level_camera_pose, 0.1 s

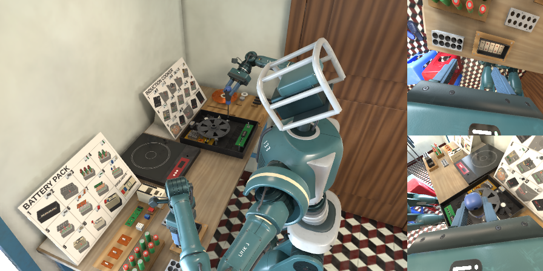R 90 829 1343, -61 57 -56, -67 1 74, 32. L -103 886 587, 0 100 1, 40 -1 91, 80. Base. Camera 1856, -3 64 77, 100 4 0
R522707586439557444433501574032 L474721397500600501540499591080 B500500500

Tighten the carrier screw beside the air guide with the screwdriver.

R522709586439557445434501575000
